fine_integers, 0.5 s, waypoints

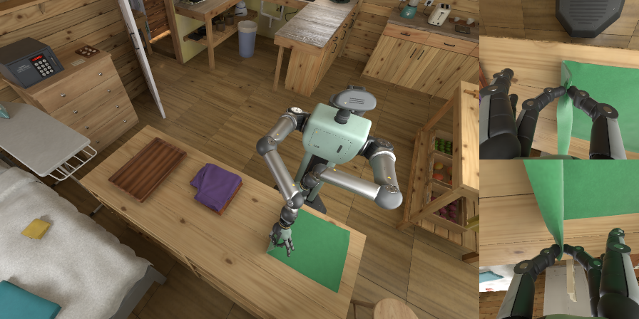R 681 -27 138, 34 3 -94, 0 100 3, 0, tips 0 -6 145, 23 85 143, 0 11 146, -23 78 145. L 378 -51 135, 0 -21 -98, 2 98 -21, 1, tips 0 22 143, 23 -78 145, 0 3 143, -23 -78 145. Base. Camera 1088 -38 1312, -53 -29 -80, -50 87 2
68060,-2715,13810,127,27945,393,0,0,-593,14486,2303,8487,14261,0,1149,14592,-2303,7823,14519,37831,-5138,13491,252,31212,-3243,91,0,2203,14343,2303,-7788,14531,0,342,14345,-2303,-7818,14517,0,0,0

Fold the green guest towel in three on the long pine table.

68243,4668,12960,83,27509,677,0,0,1563,13236,2303,8912,13964,0,-2067,12770,-2303,7788,14534,37904,2200,12354,237,31115,-4374,0,0,314,13611,2303,-7751,14548,0,2733,12617,-2303,-7781,14533,-9,-18,1
